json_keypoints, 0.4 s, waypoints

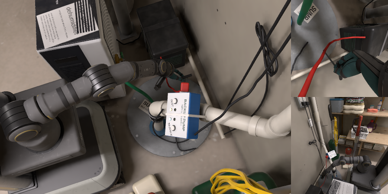R 632 135 244, 63 -47 -61, 1 80 -60, 0, tips 13 35 103, 19 43 104, 3 52 105. Camera 414 -348 1455, 3 35 -94, 95 -30 -9
{"arm": {"points": [556.3, 191.9, 317.2, 632.3, 127.4, 249.6, 632.5, 143.4, 237.6], "thumb": [13.3, 35.1, 103.4], "index": [19.0, 42.9, 104.1], "middle": [3.0, 52.4, 104.6]}}

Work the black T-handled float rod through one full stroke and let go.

{"arm": {"points": [556.2, 193.2, 275.7, 632.2, 128.6, 208.3, 632.4, 144.5, 196.2], "thumb": [13.3, 39.1, 101.4], "index": [18.0, 40.8, 103.1], "middle": [3.0, 50.3, 103.5]}}
